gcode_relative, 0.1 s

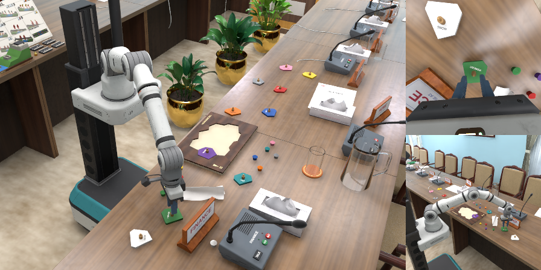R 668 -348 54, 0 1 -100, -85 53 0, 30. Base. Camera 1315 -1108 1105, -46 66 -59, 81 59 3

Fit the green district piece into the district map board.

G91 G1 X0.0 Y0.0 Z0.0 A0.0 B0.0 C0.0 S29.9
